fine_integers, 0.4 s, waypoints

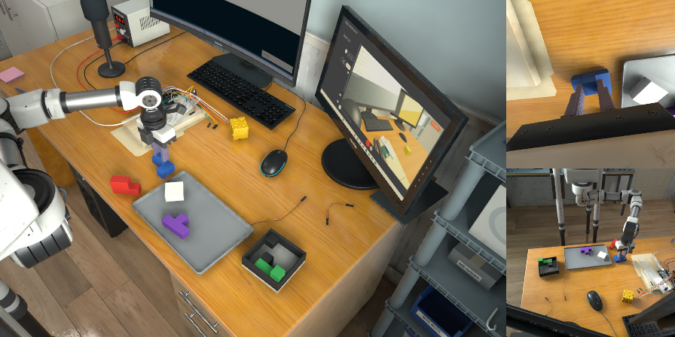R 645 183 801, 0 0 -100, 5 -100 0, 24. Base. Camera 183 -597 1661, 51 46 -73, 68 -73 2
64479,18344,80088,-31358,-821,-23,2375,0,0,0

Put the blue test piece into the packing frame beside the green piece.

64322,17567,85398,-31345,-1165,-33,1172,3,0,0
